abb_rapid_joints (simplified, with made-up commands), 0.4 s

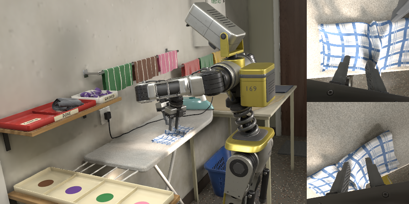R joints 71 25 -80 81 80 -95 -107, 464 -108 937, -16 0 -99, -31 -95 5, 32. L joints 83 13 -101 105 68 -81 78, 387 -14 939, 21 -1 -98, -30 -95 -6, 32. Torso joints 482. Base. Camera -519 1483 1513, 55 -80 -24, -84 -54 -10
T_ROB_R: MoveAbsJ [71.4,25.3,-79.6,81.4,80.5,-94.7,-107.1], v10, fine, tool0;
T_ROB_R: g_MoveTo 31.6;
T_ROB_L: MoveAbsJ [83.0,13.2,-100.9,105.4,67.7,-80.6,77.9], v10, fine, tool0;
T_ROB_L: g_MoveTo 32.2;
Set_torso [482.4];
Set_base [0.0,0.0,0.0];

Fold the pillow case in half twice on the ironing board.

T_ROB_R: MoveAbsJ [71.0,29.8,-79.0,84.5,79.5,-93.7,-94.3], v80, fine, tool0;
T_ROB_R: g_MoveTo 31.1;
T_ROB_L: MoveAbsJ [84.7,18.1,-101.3,105.1,71.9,-78.1,57.8], v80, fine, tool0;
T_ROB_L: g_MoveTo 29.2;
Set_torso [480.2];
Set_base [0.1,0.0,0.0];
